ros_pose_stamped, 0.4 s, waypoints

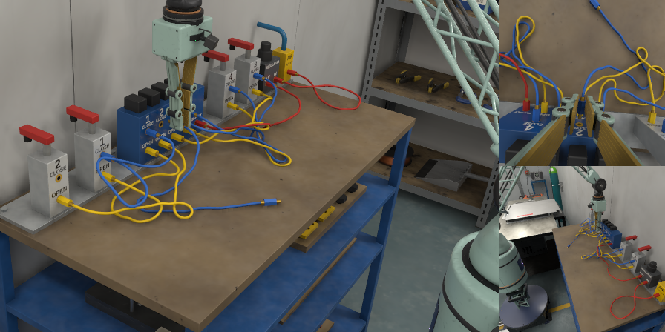R 828 -44 129, -2 0 -100, 3 100 0, 15. Base. Camera -28 1145 823, 42 -77 -48, -85 -52 9
pose: {position: {x: 0.8279, y: -0.0440, z: 0.1286}, orientation: {x: -0.017, y: -1.000, z: -0.002, w: 0.010}}
gripper: {position: 0.0153}
base: {forward: 0.0000, left: 0.0000, turn_left: 0.000}

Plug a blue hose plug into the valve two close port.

pose: {position: {x: 0.8388, y: -0.0435, z: 0.1119}, orientation: {x: 0.002, y: -1.000, z: 0.000, w: 0.000}}
gripper: {position: 0.0000}
base: {forward: -0.0001, left: 0.0000, turn_left: 0.000}
